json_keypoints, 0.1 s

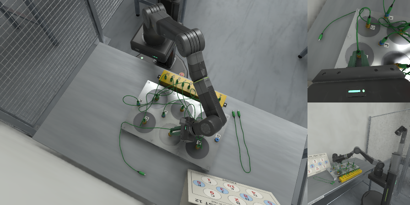R 609 375 103, 21 -62 -76, -94 -34 2, 12. Base. Camera 909 418 1195, -34 -17 -93, -44 90 0
{"arm": {"points": [584.4, 448.5, 193.9, 624.7, 380.1, 102.5, 594.3, 369.0, 103.1]}, "base": [0.0, 0.0, 0.000]}

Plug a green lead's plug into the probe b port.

{"arm": {"points": [584.4, 449.5, 193.0, 617.9, 378.8, 101.4, 599.1, 372.0, 102.0]}, "base": [-0.1, 0.0, 0.000]}
